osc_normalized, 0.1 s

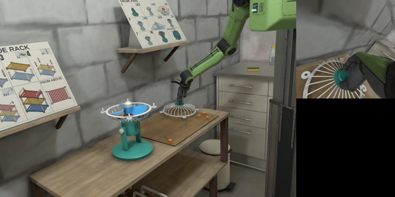R 251 -587 97, 16 -10 -98, -39 -92 3, 34, tips 15 22 124, 24 71 125, 6 71 125, -10 42 57. Base. Camera 888 975 613, -25 -93 -27, -96 28 -7

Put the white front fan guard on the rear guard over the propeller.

[0.002, 0.001, 0.043, -0.014, 0.000, 0.006, 0.59, 0.000, 0.000, 0.000, 0.000, 0.000, 0.000, 0.000, 0.000, 0.000, 0.000, 0.005, -0.007, 0.000, 0.000, 0.000]
